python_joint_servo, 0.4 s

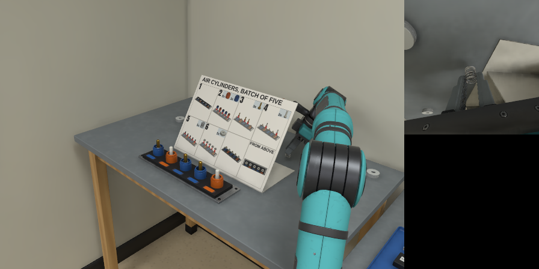R joints -49 28 72 29 81 -94, 548 727 51, -36 32 -88, -67 -75 0, 18. Base. Camera -196 -215 664, 35 83 -43, 92 -39 1
arm.servo_j([-0.857, 0.480, 1.252, 0.509, 1.421, -1.636])
arm.gripper.move(0.018)
base.move(0.000, 0.000, 0.000)

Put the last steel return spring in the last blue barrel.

arm.servo_j([-0.783, 0.352, 1.424, 0.536, 1.248, -1.426])
arm.gripper.move(0.010)
